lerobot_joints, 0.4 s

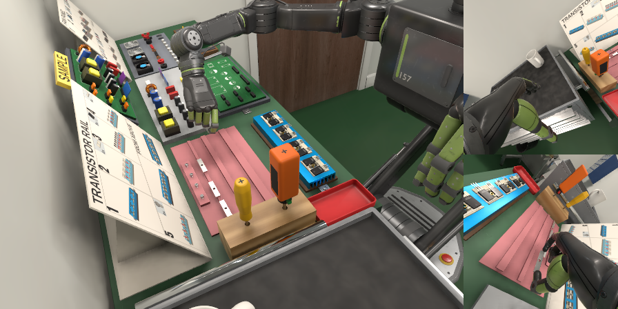R joints 90 50 -83 70 118 -74 -70, 569 -266 872, 16 -2 -99, 9 100 -1, 29, tips 16 17 108, 16 77 109, 7 44 64, -10 42 57, -22 41 52. L joints 102 50 -46 98 76 -115 38, 457 288 1124, 0 0 -100, -100 0 0, 96, tips 15 12 123, 21 -106 124, 4 -106 125, -13 -107 122, -28 -104 102. Torso joints 274. Base. Camera 814 425 1431, -30 -67 -68, -87 49 -10
{"right_j1.pos": 90.2, "right_j2.pos": 49.8, "right_j3.pos": -83.0, "right_j4.pos": 70.0, "right_j5.pos": 117.8, "right_j6.pos": -73.8, "right_j7.pos": -70.3, "right_grip.pos": 30, "right_thumb_x.pos": 15.6, "right_thumb_y.pos": 16.5, "right_thumb_z.pos": 108.1, "right_index_x.pos": 15.8, "right_index_y.pos": 77.0, "right_index_z.pos": 108.9, "right_middle_x.pos": 6.6, "right_middle_y.pos": 44.0, "right_middle_z.pos": 64.5, "right_ring_x.pos": -10.1, "right_ring_y.pos": 42.0, "right_ring_z.pos": 57.4, "right_little_x.pos": -21.8, "right_little_y.pos": 41.4, "right_little_z.pos": 52.4, "left_j1.pos": 102.0, "left_j2.pos": 50.0, "left_j3.pos": -46.0, "left_j4.pos": 97.5, "left_j5.pos": 76.2, "left_j6.pos": -115.5, "left_j7.pos": 38.3, "left_grip.pos": 100, "left_thumb_x.pos": 15.0, "left_thumb_y.pos": 12.0, "left_thumb_z.pos": 123.1, "left_index_x.pos": 21.1, "left_index_y.pos": -105.6, "left_index_z.pos": 124.2, "left_middle_x.pos": 4.0, "left_middle_y.pos": -106.2, "left_middle_z.pos": 125.3, "left_ring_x.pos": -12.6, "left_ring_y.pos": -106.9, "left_ring_z.pos": 121.5, "left_little_x.pos": -28.1, "left_little_y.pos": -104.4, "left_little_z.pos": 102.2, "t1.pos": 273.5, "forward.pos": 0.0, "left.pos": 0.0, "turn_left.pos": 0.0}

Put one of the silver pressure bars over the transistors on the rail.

{"right_j1.pos": 92.2, "right_j2.pos": 63.1, "right_j3.pos": -84.5, "right_j4.pos": 95.4, "right_j5.pos": 117.7, "right_j6.pos": -70.1, "right_j7.pos": -57.4, "right_grip.pos": 15, "right_thumb_x.pos": 15.7, "right_thumb_y.pos": 19.4, "right_thumb_z.pos": 107.7, "right_index_x.pos": 15.7, "right_index_y.pos": 74.3, "right_index_z.pos": 108.2, "right_middle_x.pos": 6.6, "right_middle_y.pos": 44.1, "right_middle_z.pos": 64.4, "right_ring_x.pos": -10.5, "right_ring_y.pos": 41.4, "right_ring_z.pos": 57.8, "right_little_x.pos": -21.5, "right_little_y.pos": 41.5, "right_little_z.pos": 52.5, "left_j1.pos": 102.2, "left_j2.pos": 49.8, "left_j3.pos": -46.0, "left_j4.pos": 97.2, "left_j5.pos": 76.1, "left_j6.pos": -115.5, "left_j7.pos": 38.2, "left_grip.pos": 100, "left_thumb_x.pos": 15.0, "left_thumb_y.pos": 12.0, "left_thumb_z.pos": 123.1, "left_index_x.pos": 21.1, "left_index_y.pos": -105.6, "left_index_z.pos": 124.2, "left_middle_x.pos": 4.0, "left_middle_y.pos": -106.2, "left_middle_z.pos": 125.3, "left_ring_x.pos": -12.6, "left_ring_y.pos": -106.9, "left_ring_z.pos": 121.5, "left_little_x.pos": -28.1, "left_little_y.pos": -104.4, "left_little_z.pos": 102.2, "t1.pos": 272.5, "forward.pos": 0.1, "left.pos": -0.2, "turn_left.pos": 0.0}
